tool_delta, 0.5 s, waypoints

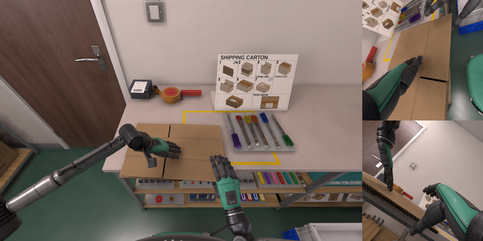R 125 557 254, -16 49 86, -9 -87 48, 96, tips 15 -12 123, 21 106 124, 4 107 125, -12 107 122, -28 104 102. L -92 574 304, -16 98 -12, -79 -20 -58, 29, tips 55 -104 74, 26 -144 97, 7 -153 102, -17 -145 98, -39 -118 91. Base. Head 0 45. Camera 1417, 0 73 69, 100 0 0

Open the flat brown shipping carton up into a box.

R472494491502493503500t500501500i500500500m500500501r500500500l500501500 L499503507495501499485t500500500i501500500m493510510r500501501l499495494 B500500500
